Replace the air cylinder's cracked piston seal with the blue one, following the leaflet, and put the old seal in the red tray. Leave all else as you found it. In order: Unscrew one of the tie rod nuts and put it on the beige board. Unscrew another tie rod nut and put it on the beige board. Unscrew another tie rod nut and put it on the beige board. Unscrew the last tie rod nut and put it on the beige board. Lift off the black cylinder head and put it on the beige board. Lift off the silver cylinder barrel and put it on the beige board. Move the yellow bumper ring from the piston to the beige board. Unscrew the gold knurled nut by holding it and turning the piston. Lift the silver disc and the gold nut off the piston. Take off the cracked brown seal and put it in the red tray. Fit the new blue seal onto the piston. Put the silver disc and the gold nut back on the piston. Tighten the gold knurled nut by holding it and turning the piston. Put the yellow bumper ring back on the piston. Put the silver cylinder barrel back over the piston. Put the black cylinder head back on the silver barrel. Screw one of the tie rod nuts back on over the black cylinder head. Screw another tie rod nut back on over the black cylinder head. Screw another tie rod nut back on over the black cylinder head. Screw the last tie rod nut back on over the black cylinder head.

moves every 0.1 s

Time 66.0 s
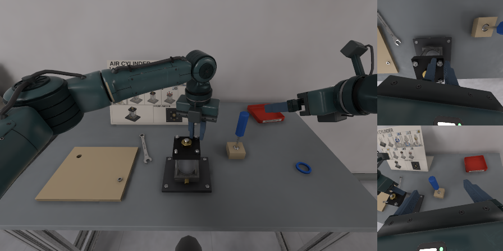C538 R561556344473558577594500533110e629537251 L504586346500600500593500463020e437537312 E500538

L500500500500541500500
L500500500500525500500
L500501499500512500480
L500500500500504500500
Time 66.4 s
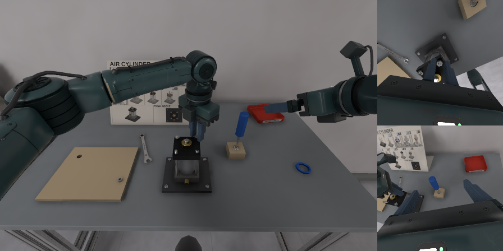C538 R561556344473558577594500533110e629538251 L504586346500600500570500429016e437537312 E500538

hold
hold
hold
hold
L501500499500475500500
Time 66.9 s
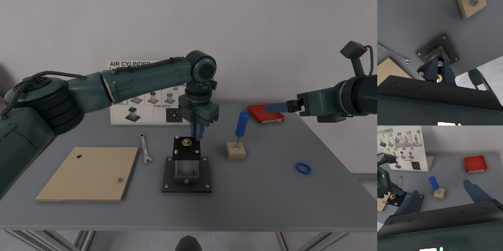C538 R561556344473558577594500533110e630538251 L504586346500600500571500430012e437537312 E500538

L501500499500450500500e501498500
L501500499500438500500
L501501499500436500500e499496499
L500501499500436500500
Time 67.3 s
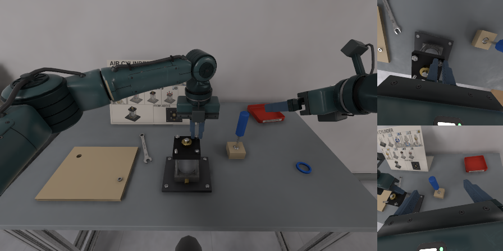C538 R561555344473558577594500533110e630537251 L504585346500600500600500510012e437535312 E500538

L500501499500437500500
L500500499500438500500
L500500499500437500500e500498500
L500500499500437499500
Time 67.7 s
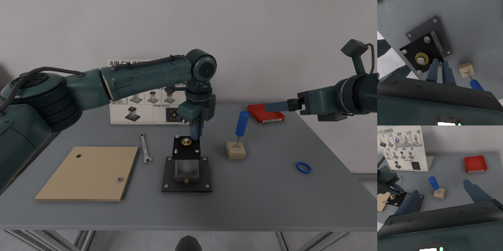C538 R561555344473558577594500533110e629538251 L503586346499600500555500584012e437535312 E500538

L500500499500437499500
L500500499500437500500e501497500
L500500499499438500500
L500500499499438500500
